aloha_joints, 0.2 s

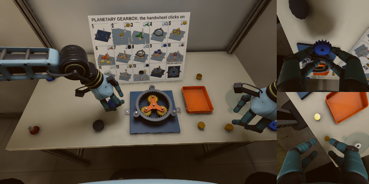R joints 108 104 -102 142 -88 96 -112, 292 -341 133, 0 1 -100, 87 -49 0, 30, tips 18 -23 131, 19 23 132, -19 22 131, -19 -22 131. L joints 105 49 -113 124 -85 54 81, 393 73 95, 6 -36 -93, 99 16 0, 42, tips 18 28 131, 19 -30 131, -19 -15 129, -19 15 129. Torso joints 700. Base. Head -1 56. Camera 123 -2 538, 56 -1 -83, -2 -100 0
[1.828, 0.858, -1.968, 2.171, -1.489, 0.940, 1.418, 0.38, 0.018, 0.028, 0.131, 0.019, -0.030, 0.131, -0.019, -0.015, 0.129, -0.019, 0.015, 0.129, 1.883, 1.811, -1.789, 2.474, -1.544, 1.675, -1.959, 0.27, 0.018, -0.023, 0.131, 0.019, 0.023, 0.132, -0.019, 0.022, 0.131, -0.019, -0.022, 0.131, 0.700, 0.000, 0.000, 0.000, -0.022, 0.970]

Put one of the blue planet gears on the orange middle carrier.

[1.879, 0.586, -1.904, 2.171, -1.619, 0.950, 2.038, 0.24, 0.018, 0.014, 0.128, 0.019, -0.008, 0.126, -0.019, -0.009, 0.126, -0.019, 0.009, 0.126, 1.884, 1.812, -1.788, 2.474, -1.543, 1.675, -1.960, 0.27, 0.018, -0.023, 0.131, 0.019, 0.023, 0.131, -0.019, 0.023, 0.131, -0.019, -0.023, 0.131, 0.699, 0.000, 0.000, 0.000, -0.022, 0.969]
